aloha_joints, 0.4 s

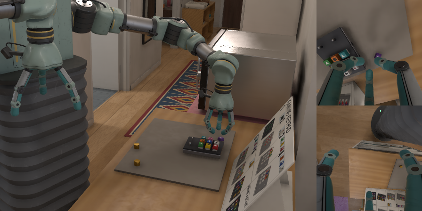R joints 109 39 -89 130 -106 110 146, 353 -144 320, 0 0 -100, 0 100 0, 142, tips 0 -82 147, 71 41 147, -71 41 147. L joints 64 66 -79 81 -125 90 108, 471 494 63, -1 0 -100, -49 87 0, 27, tips 0 22 146, 18 -11 146, -19 -11 146. Torso joints 503. Base. Camera 1136 -648 690, -59 71 -38, 76 65 4
[1.117, 1.148, -1.382, 1.422, -2.184, 1.575, 1.889, 0.19, 0.000, 0.022, 0.146, 0.018, -0.011, 0.146, -0.019, -0.011, 0.146, 1.895, 0.681, -1.546, 2.272, -1.858, 1.928, 2.543, 1.00, 0.000, -0.082, 0.147, 0.071, 0.041, 0.147, -0.071, 0.041, 0.147, 0.503, 0.000, 0.000, 0.000]

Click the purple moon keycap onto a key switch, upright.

[1.085, 1.147, -1.380, 1.334, -2.149, 1.513, 1.765, 0.20, 0.000, 0.022, 0.146, 0.018, -0.011, 0.146, -0.019, -0.010, 0.146, 1.894, 0.683, -1.547, 2.273, -1.858, 1.928, 2.542, 1.00, 0.000, -0.082, 0.147, 0.071, 0.041, 0.147, -0.071, 0.041, 0.147, 0.503, 0.000, 0.000, 0.000]
